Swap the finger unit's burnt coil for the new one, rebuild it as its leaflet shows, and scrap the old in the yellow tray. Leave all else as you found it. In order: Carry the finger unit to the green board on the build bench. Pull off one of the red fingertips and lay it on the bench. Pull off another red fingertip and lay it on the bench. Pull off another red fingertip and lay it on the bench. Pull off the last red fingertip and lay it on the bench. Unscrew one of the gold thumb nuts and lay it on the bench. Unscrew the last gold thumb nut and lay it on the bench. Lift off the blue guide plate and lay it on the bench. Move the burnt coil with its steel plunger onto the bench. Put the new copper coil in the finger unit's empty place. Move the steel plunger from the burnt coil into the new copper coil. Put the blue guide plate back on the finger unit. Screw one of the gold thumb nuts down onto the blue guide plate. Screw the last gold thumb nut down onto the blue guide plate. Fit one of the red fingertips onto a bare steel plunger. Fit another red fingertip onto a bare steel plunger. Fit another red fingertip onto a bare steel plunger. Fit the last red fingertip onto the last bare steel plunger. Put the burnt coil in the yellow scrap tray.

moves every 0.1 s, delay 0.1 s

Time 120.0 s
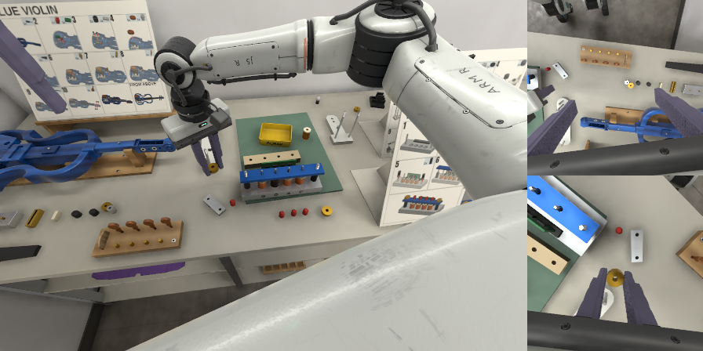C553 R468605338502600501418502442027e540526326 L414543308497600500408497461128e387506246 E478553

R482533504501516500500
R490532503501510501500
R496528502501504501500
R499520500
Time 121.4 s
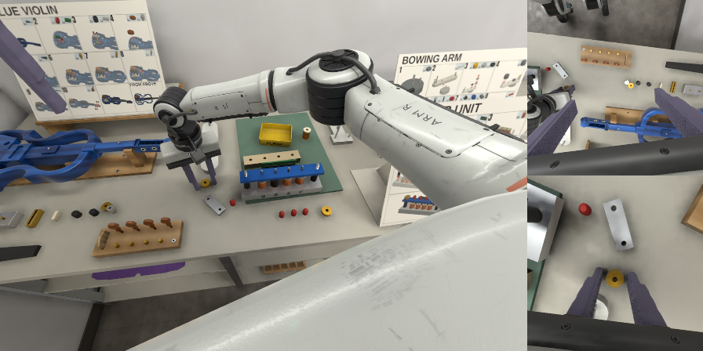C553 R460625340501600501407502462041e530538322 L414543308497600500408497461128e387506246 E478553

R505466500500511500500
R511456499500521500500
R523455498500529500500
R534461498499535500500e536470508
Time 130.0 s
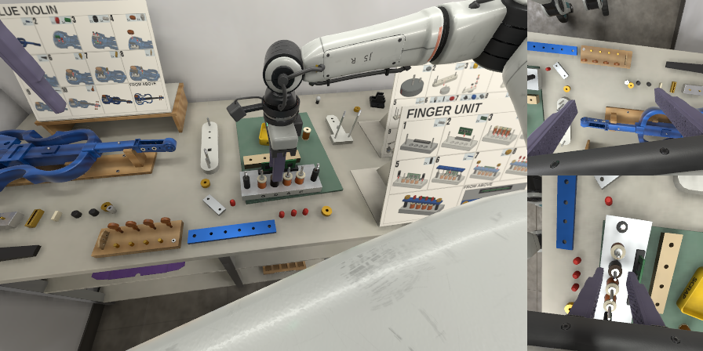C553 R512605332501600498489502599038e583519324 L414543308497600500408497461128e387506246 E478553

R499518499
R499514500
R500510500
R501505500
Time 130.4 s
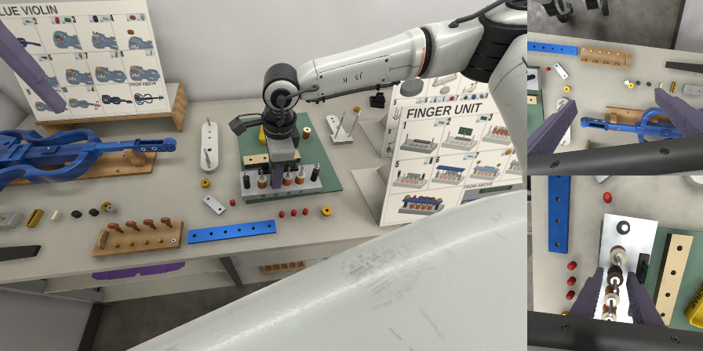C553 R511613332501600498489502599038e581523325 L414543308497600500408497461128e387506246 E478553

hold
R500500500
R500500500500500500483
hold
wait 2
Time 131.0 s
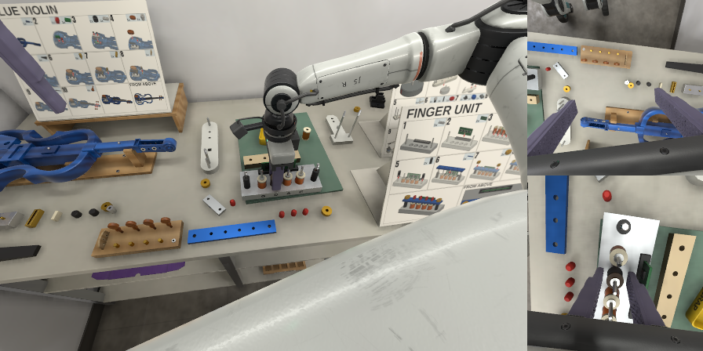C553 R512615332501600498489502599038e581524325 L414543308497600500408497461128e387506246 E478553

hold
R499500500500500500494
R499499500
R500496500
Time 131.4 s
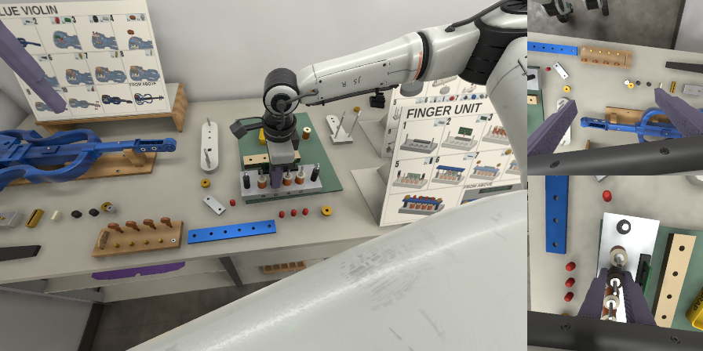C553 R512615332501600498489502599025e581524325 L414543308497600500408497461128e387506246 E478553

R500492500e501493499
R500488500
R500483500
R500478500
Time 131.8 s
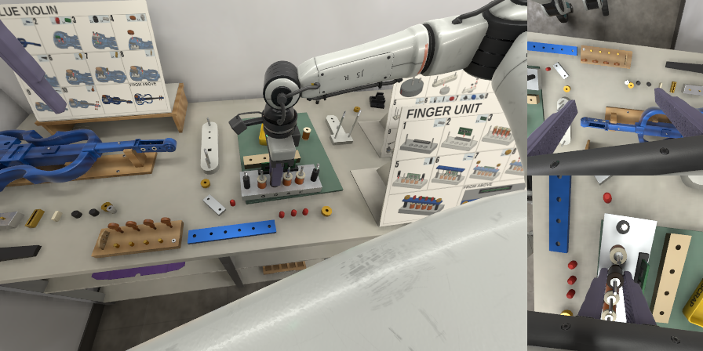C553 R512611332501600498489502599025e581522325 L414543308497600500408497461128e387506246 E478553

R500477500
R500485500
R500494500
hold
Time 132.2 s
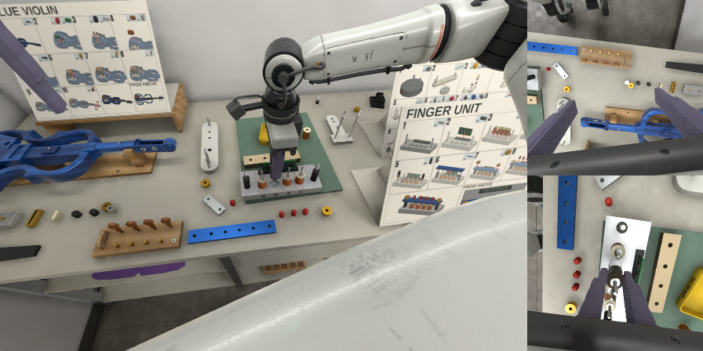C553 R512603332501600498489502599025e583518324 L414543308497600500408497461128e387506246 E478553

hold
R500492500
R500484500
R499477500
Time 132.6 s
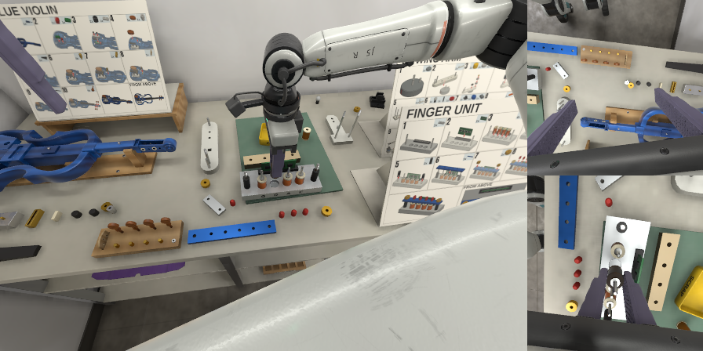C553 R512601332501600498489502599025e583518324 L414543308497600500408497461128e387506246 E478553

R497473501
R486474502
R473479504e474487504
R461486507e461489506
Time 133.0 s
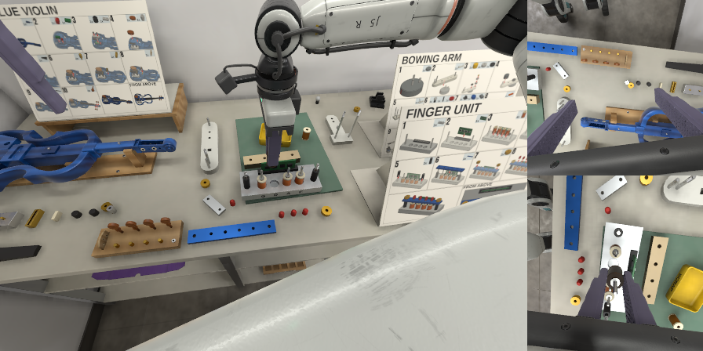C553 R507590333501600498489502599025e581514323 L414543308497600500408497461128e386506246 E478553

R454493508
R453506507
R456519507
R465532506
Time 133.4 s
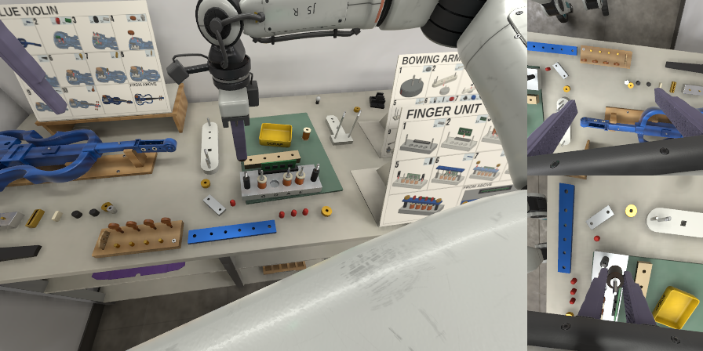C553 R488590336502600497489503599025e562512326 L414543308497600500408497461128e387506246 E478553

R475542504
R485548502
R492549502
R497543501
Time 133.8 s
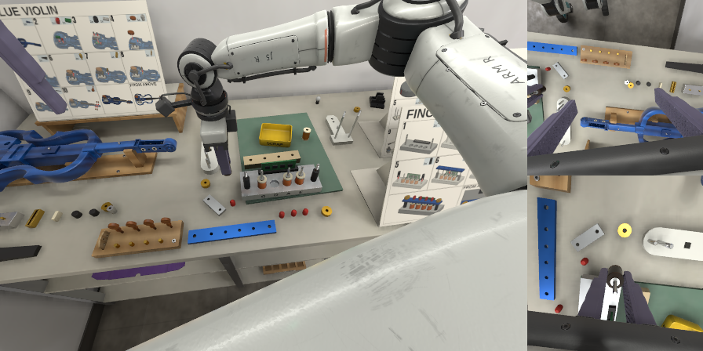C553 R478608337502600498489502599025e549521327 L414543308497600500408497461128e387506246 E478553

R499533500
R500521500
R500512500501499500515
R500506500501499500513
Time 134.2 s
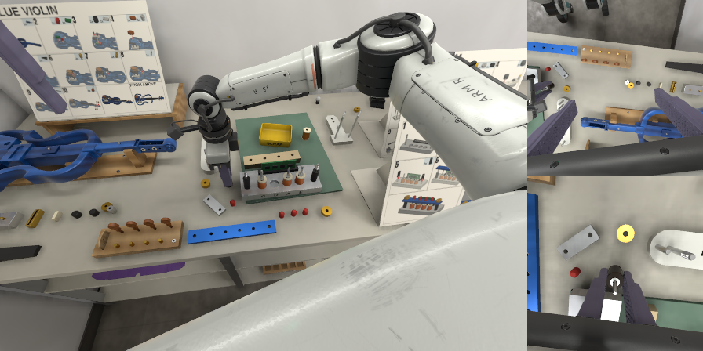C553 R477621337501600498489502599025e547529327 L414543308497600500408497461128e387506246 E478553

R501502500500500500500
hold
hold
hold
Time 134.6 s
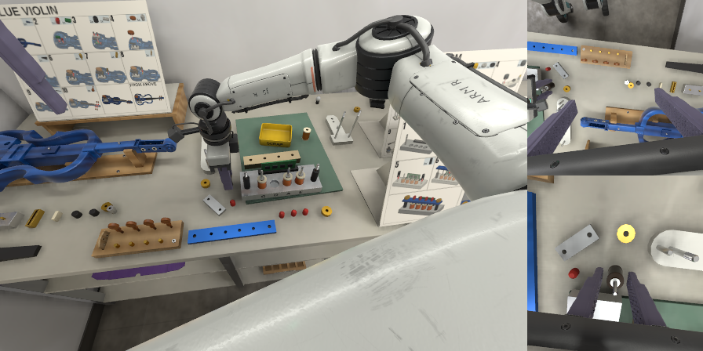C553 R478622338501600498488502599038e546530327 L414543308497600500408497461128e387506246 E478553

hold
hold
R500500500
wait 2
R500490500e500492500
R500479500500500500504e501486500
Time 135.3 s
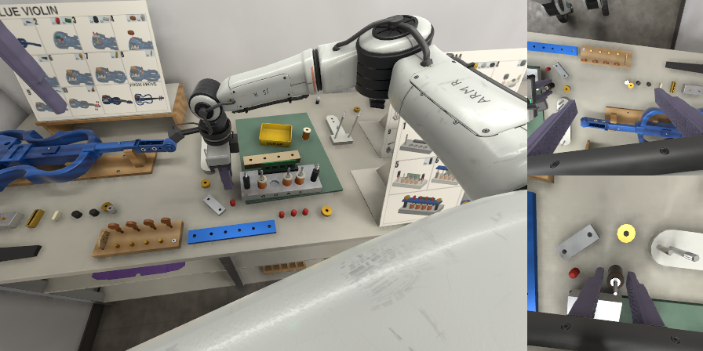C553 R478622338501600498488502599038e546530327 L414543308497600500408497461128e387506246 E478553

R499465500e505480499
R501456501e507476498
R511456509e515479499
R523466517500500500497e524484500
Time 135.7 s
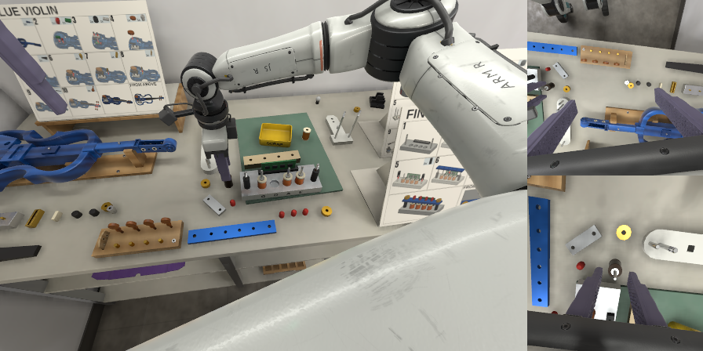C553 R478608338501600499488501599042e548521327 L414543308497600500408497461128e387506246 E478553

R533479526
R539489531
R542496533499500499507
R543500534
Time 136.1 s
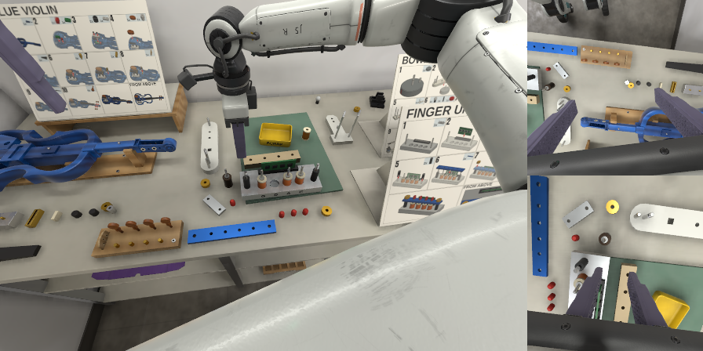C553 R491597348500600499488501599042e561517327 L414543308497600500408497461128e387506246 E478553

R543504534
R543506533
R542508533
R542509534
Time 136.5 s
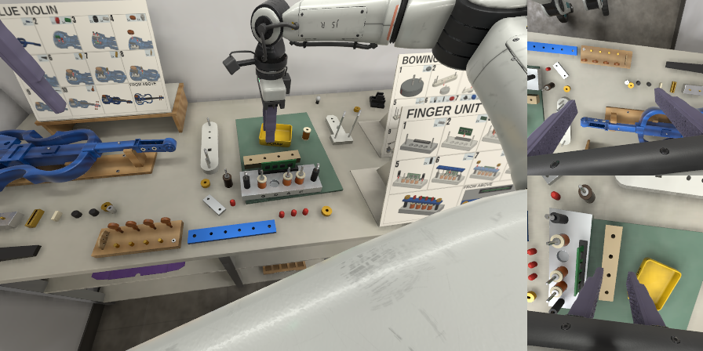C553 R510598363501600498488502599039e572520326 L414543308497600500408497461128e387506246 E478553

R542511533e515506497
R542513533e511508498
R540517532e505510500
R537520529
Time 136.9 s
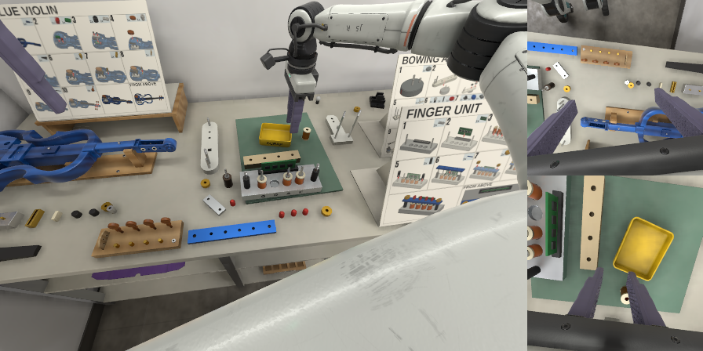C553 R528603377501600498488502599039e579523326 L414543308497600500408497461128e387506246 E478553

R526519521501500500500
R514516512
R506509505
R501503501
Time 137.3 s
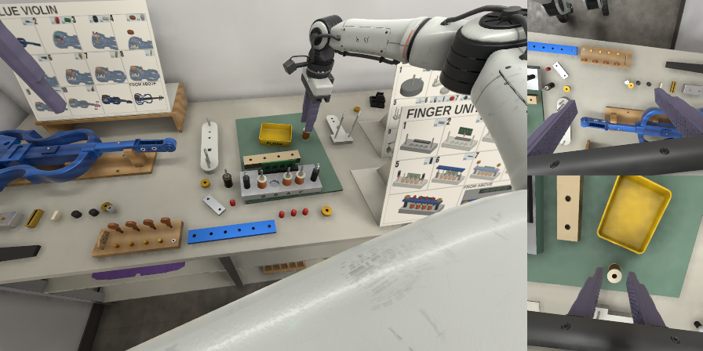C553 R540611387501600498488502599039e579528326 L414543308497600500408497461128e387506246 E478553

hold
hold
R501509500
R502518499
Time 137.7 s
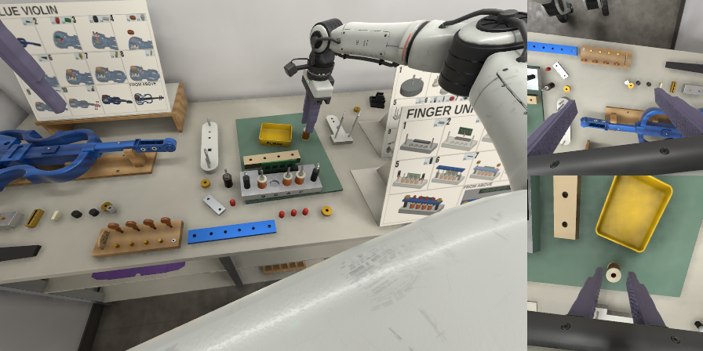C553 R541612387501600498488502599039e579529326 L414543308497600500408497461128e387506246 E478553

R502519498
R501513499
R500507500
hold
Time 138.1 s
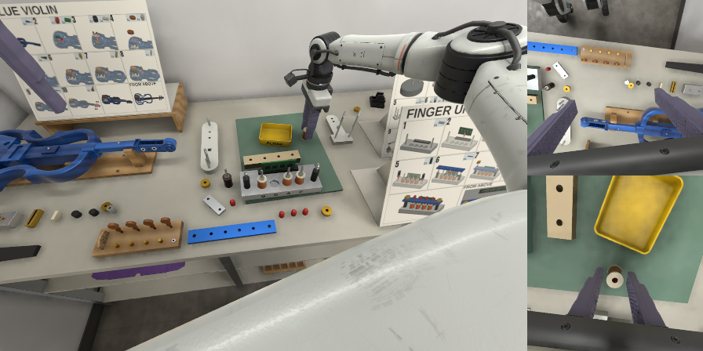C553 R542619386501600498488502599039e579532326 L414543308497600500408497461128e387506246 E478553

hold
R500499500500500500482
hold
R500500500
hold
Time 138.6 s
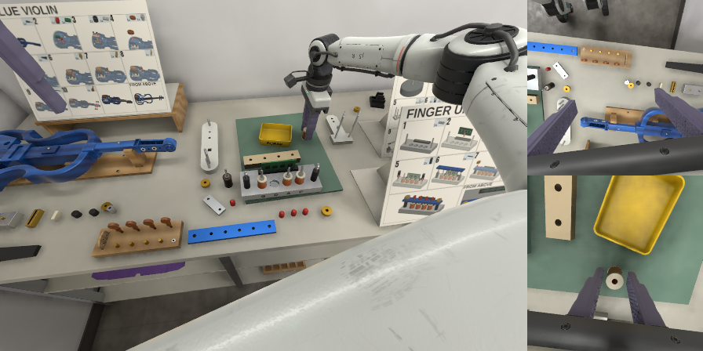C553 R541619387501600498488502599039e579532326 L414543308497600500408497461128e387506246 E478553

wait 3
R500500500500500500494
hold
hold
R500491500
R500481500
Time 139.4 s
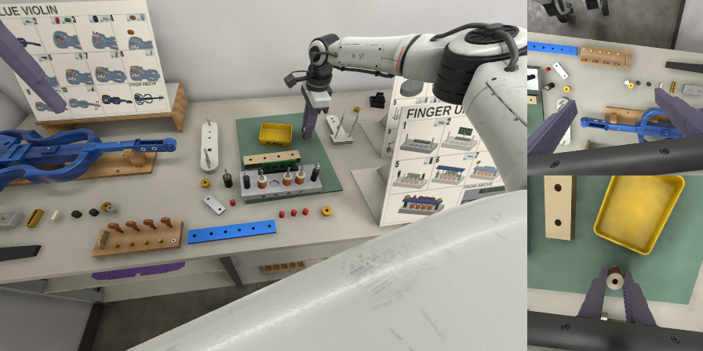C553 R541619387501600499488502599025e579532326 L414543308497600500408497461128e387506246 E478553

R500472499
R499468497
R493471488
R486478475
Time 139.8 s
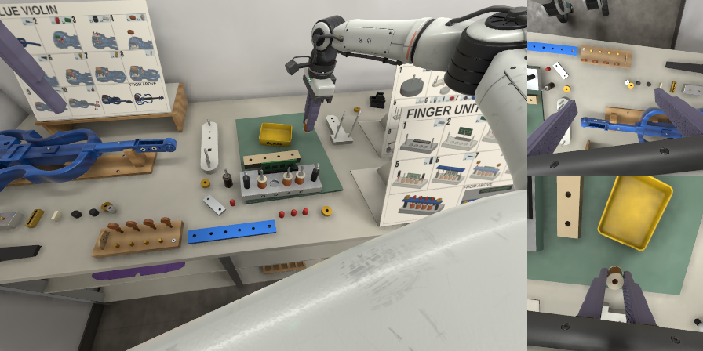C553 R541608386501600499488501599025e581527325 L414543308497600500408497461128e387506246 E478553

R481482465
R478484459
R476486456e509488495
R475487455e505487496
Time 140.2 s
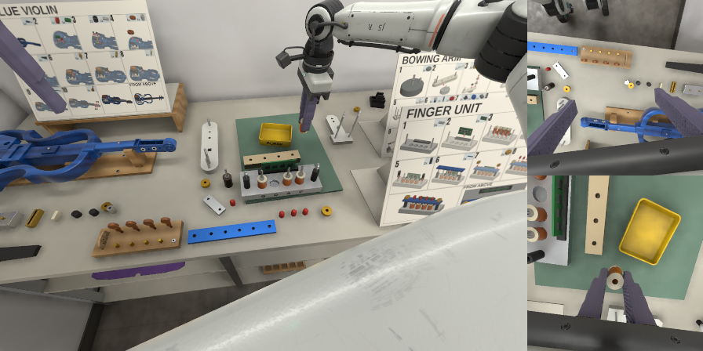C553 R534600372501600500488501599025e587522323 L414543308497600500408497461128e387506246 E478553

R475488454
R475489454
R475490454
R474492455
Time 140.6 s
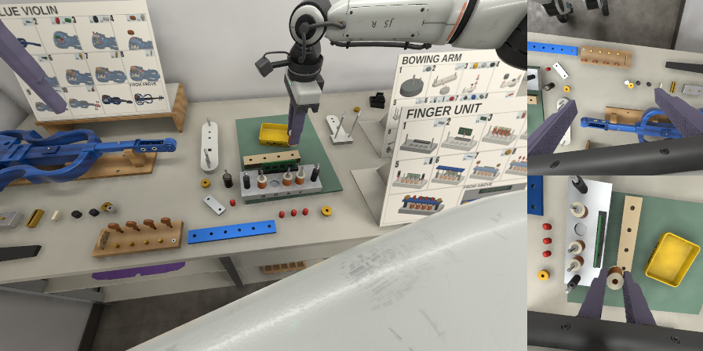C553 R523594352501600500488501599025e589517321 L414543308497600500408497461128e387506246 E478553

R477495458
R481501464
R488512478e491500503
R494523491e494505503
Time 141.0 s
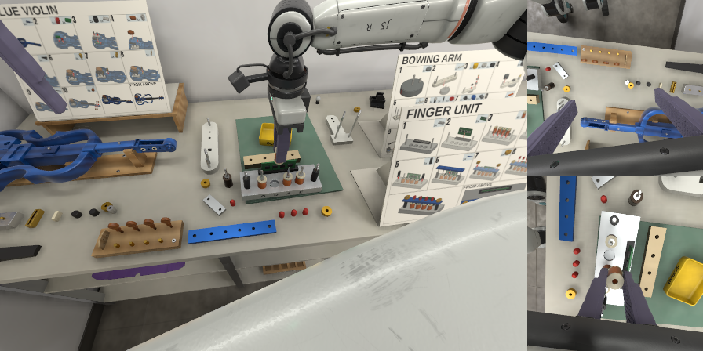C553 R513592334501600499488501599025e585514322 L414543308497600500408497461128e387506246 E478553

R498534499
R500539501
R500532500
R500520500
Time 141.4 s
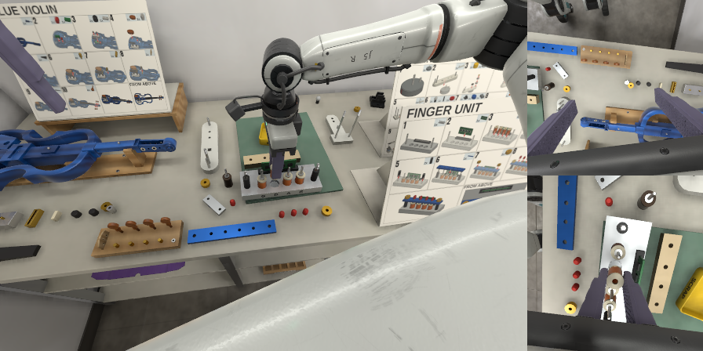C553 R511606332501600498488502599025e582519324 L414543308497600500408497461128e387506246 E478553

R500509500
hold
hold
hold
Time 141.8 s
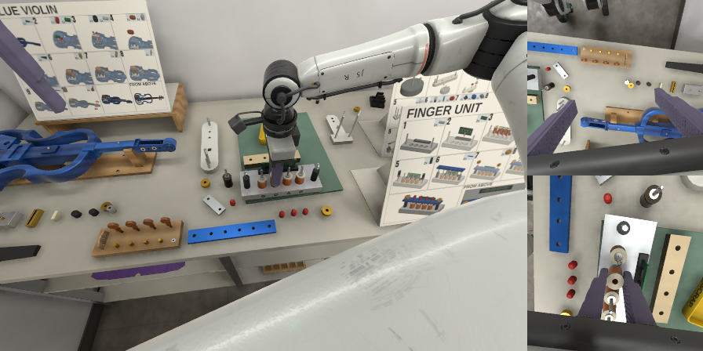C553 R511611332501600499488502599025e582522325 L414543308497600500408497461128e387506246 E478553

hold
R501501500
R501502500
R500504500
R500504500
R500505500
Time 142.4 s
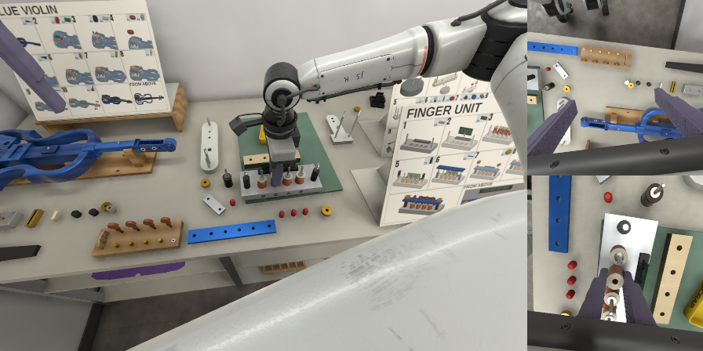C553 R512613332501600498488502599025e582522325 L414543308497600500408497461128e387506246 E478553

R500505500
R500504500
R500503500
hold
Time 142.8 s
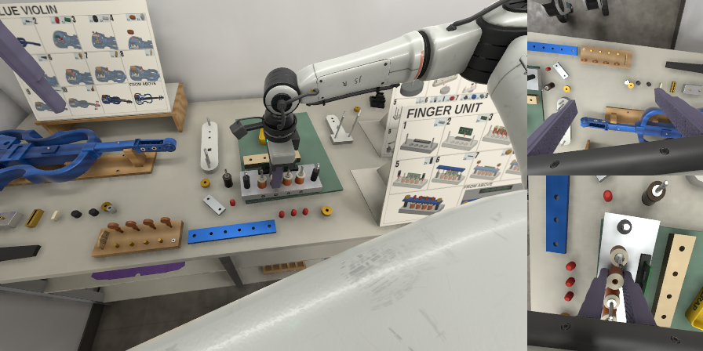C553 R512615332501600499488502599025e581523325 L414543308497600500408497461128e387506246 E478553

hold
R500501500500500500515
R500501500500500500512
hold
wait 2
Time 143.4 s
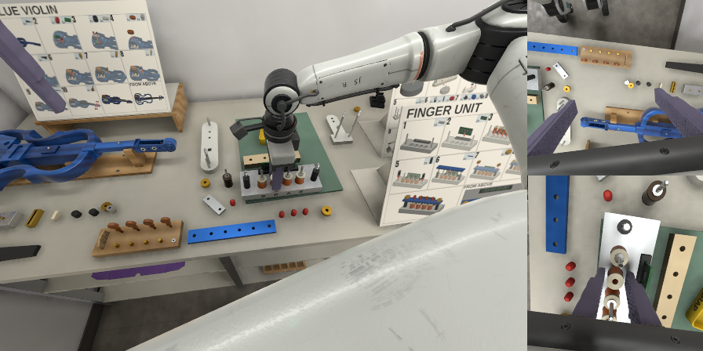C553 R512615332501600499488502599037e581523325 L414543308497600500408497461128e387506246 E478553

hold
R500498500
R500491500
R500482500
R500470499
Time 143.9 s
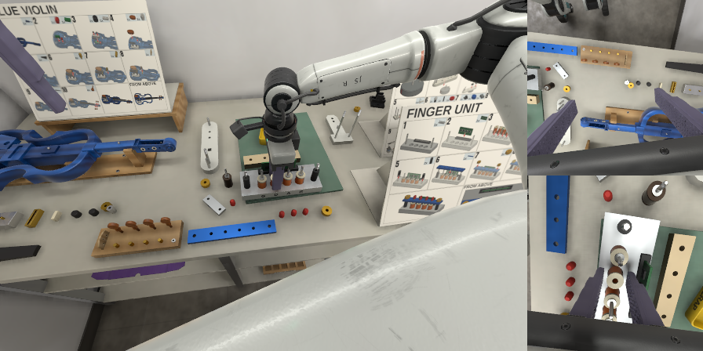C553 R512613332501600499488502599037e582523325 L414543308497600500408497461128e387506246 E478553

R499461500500500500485e503480496
R496464501
R491474501
R476485504
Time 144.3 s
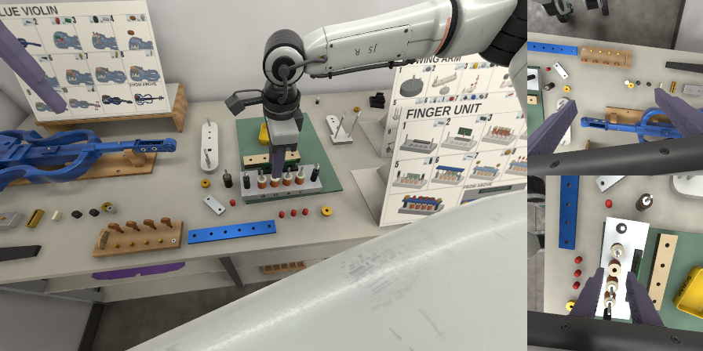C553 R511599332501600499488501599037e583516323 L414543308497600500408497461128e387506246 E478553

R461494507
R452501507
R450507508
R453514508
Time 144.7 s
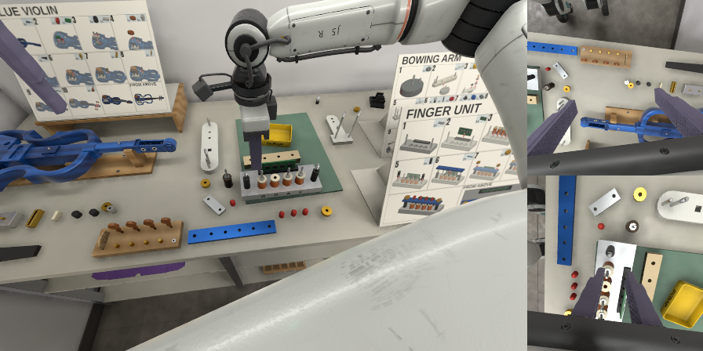C553 R496595334502600498488502599024e568515326 L414543308497600500408497461128e387506246 E478553

R458519507
R472519505
R486517503
R495510502
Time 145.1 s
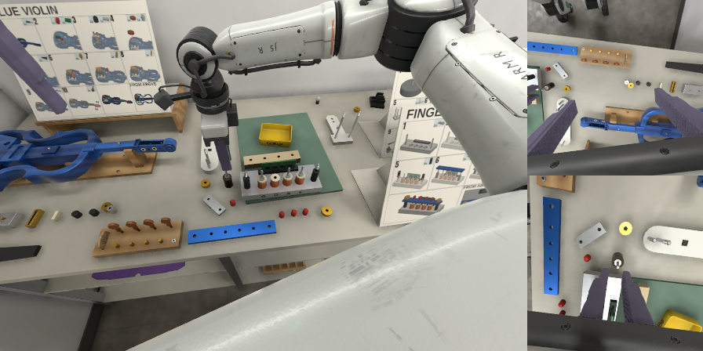C553 R479602337502600498488502599022e550520327 L414543308497600500408497461128e387506246 E478553

hold
hold
hold
R500509501e498501500
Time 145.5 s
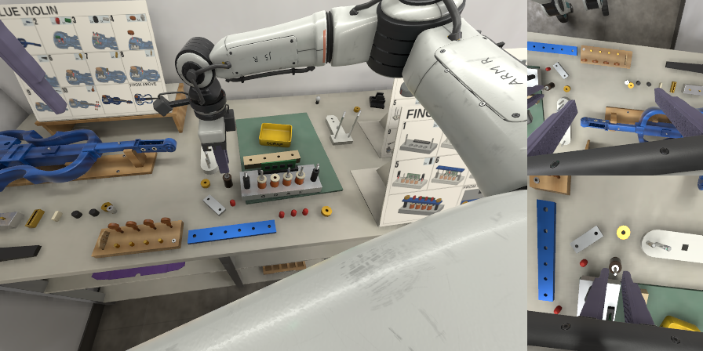C553 R477605337501600498488502599022e549522327 L414543308497600500408497461128e387506246 E478553

R500518501
R501518500
R500513500
R500507500
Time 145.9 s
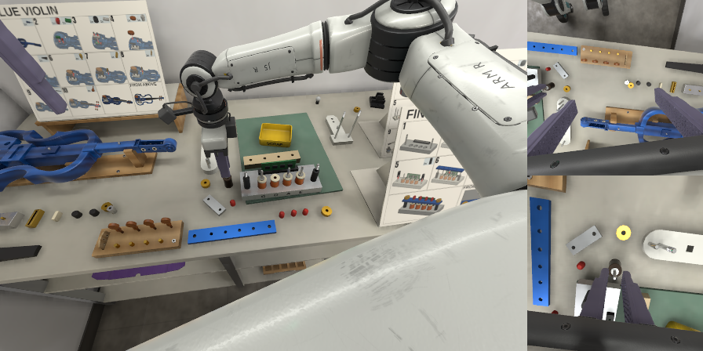C553 R477610338501600499488502599022e548524327 L414543308497600500408497461128e387506246 E478553

hold
R500500500
R500500500500500500478
hold
hold
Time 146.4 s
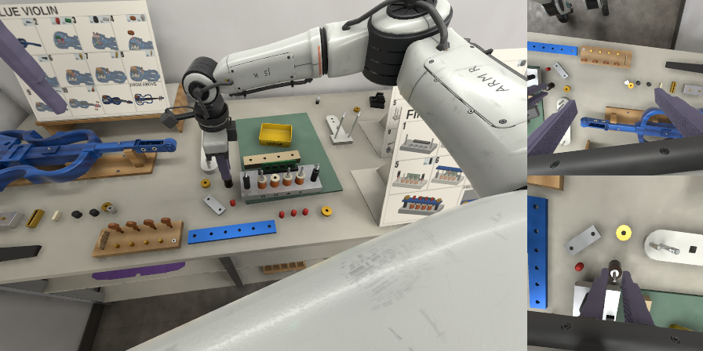C553 R477612338501600499488501599022e548525327 L414543308497600500408497461128e387507246 E478553

hold
hold
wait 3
R500493500
R500486500
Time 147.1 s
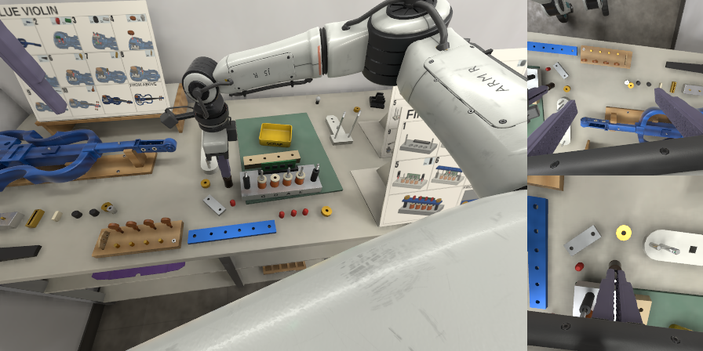C553 R477612338501600499488502599004e548525327 L414543308497600500408497461128e387506246 E478553

R500482499
R501480499
R502472500
R505464500
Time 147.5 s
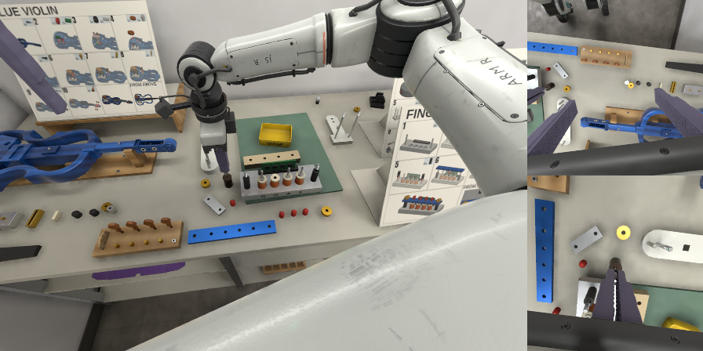C553 R477605338501600499488501599004e549521327 L414543308497600500408497461128e387507246 E478553

R514459498
R524460496
R535468495
R543478493
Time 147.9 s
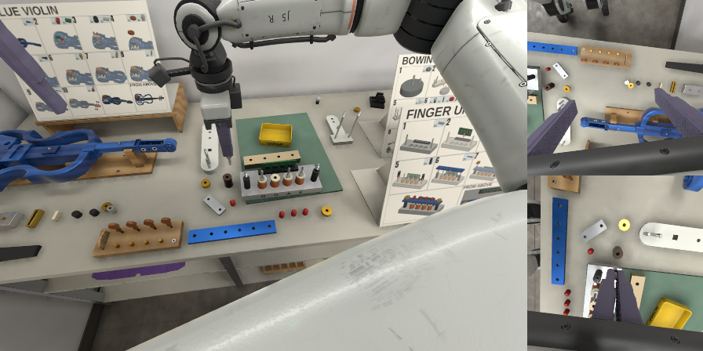C553 R484588337500600499488501599004e556513326 L414543308497600500408497461128e387507246 E478553

R548490492499500499500e546493494
R548499492e546498492
R542509494e539503492
R532517495e530508494
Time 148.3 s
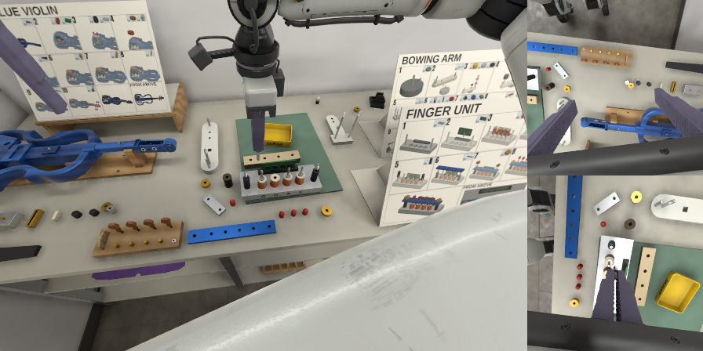C553 R503582334500600499488501599004e576509323 L414543308497600500408497461128e386507246 E478553

R518525497
R506529499
R500525500
R500517500
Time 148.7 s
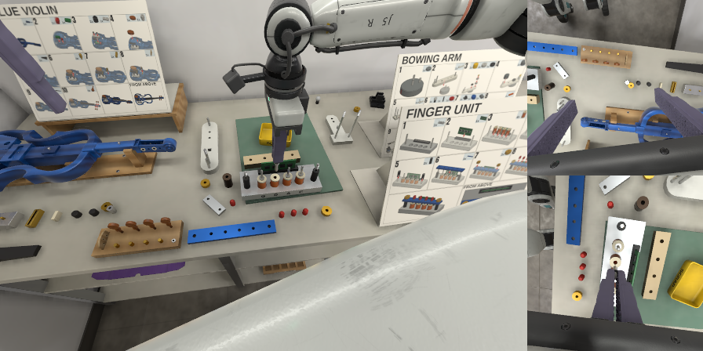C553 R512592332501600498488502599004e584514322 L414543308497600500408497461128e387506246 E478553

R500508500
R500502500
hold
hold
hold
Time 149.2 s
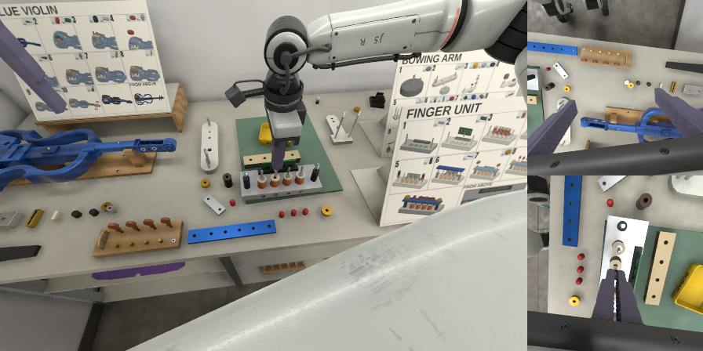C553 R512597332501600498488502599004e584516323 L414543308497600500408497461128e387506246 E478553

R500502501
R499504501
R499505501
R499505500
R500505500
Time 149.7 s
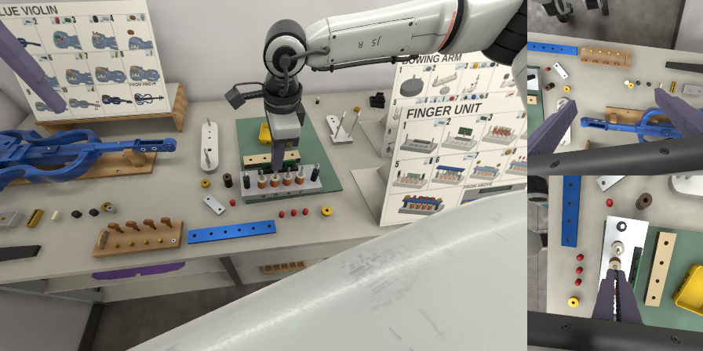C553 R512598332501600498488502599004e584517323 L414543308497600500408497461128e387506246 E478553

R500505500
R500505501
R500505501
R500505500
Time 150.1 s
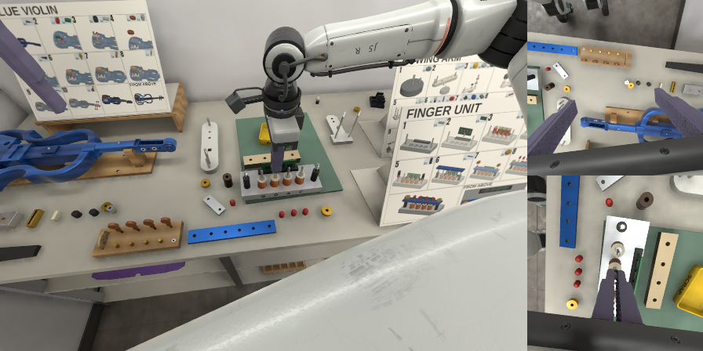C553 R512600332501600498488502599004e583518324 L414543308497600500408497461128e387506246 E478553

R500506500
R500506500
R500505500
R500505500
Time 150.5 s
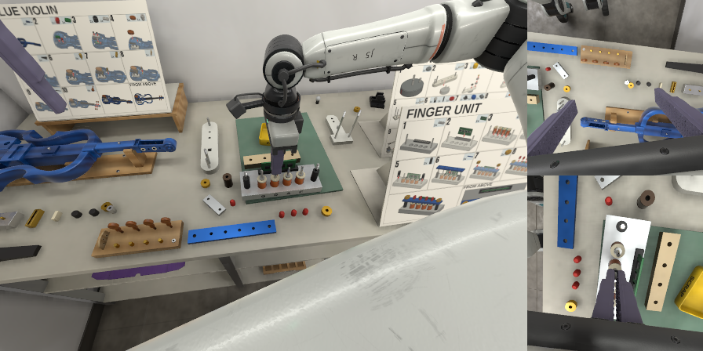C553 R512603332501600498488502599004e583519324 L414543308497600500408497461128e387506246 E478553

R500505500
R500505500
R500505500
hold
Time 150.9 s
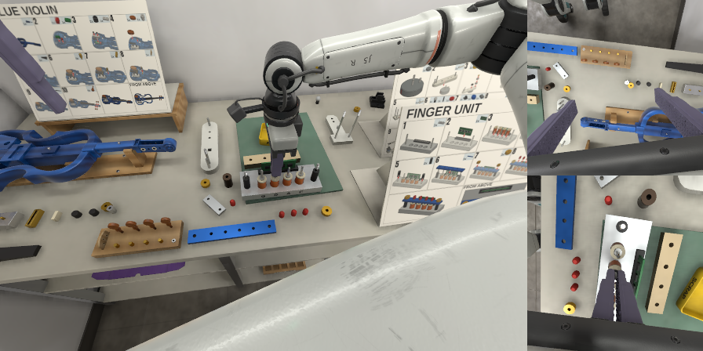C553 R512605332501600498488502599004e583520324 L414543308497600500408497461128e387506246 E478553

R500501500
hold
hold
R500501500500500500518
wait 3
